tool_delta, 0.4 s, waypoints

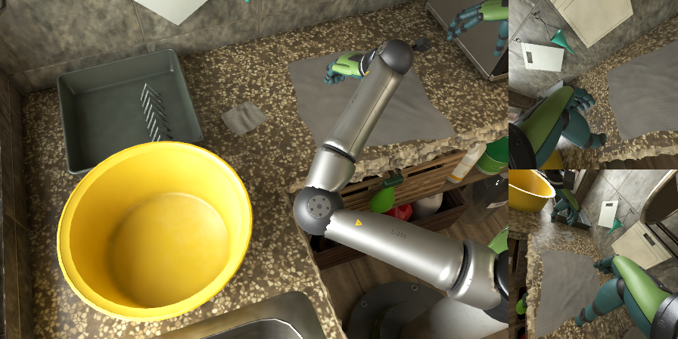R 523 734 797, -13 99 4, -92 -14 38, 96, tips 15 -12 123, 21 106 124, 4 106 125, -13 107 122, -28 104 102. L 228 803 720, 0 100 1, 50 1 -87, 64, tips 15 -8 124, 21 -87 126, 4 -87 125, -12 -88 122, -27 -90 109. Camera 1073, -1 86 52, 100 1 0

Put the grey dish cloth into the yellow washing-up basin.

R394427582487503474500 L620442597500500522501t500501500i500500500m500500500r500500500l500500500
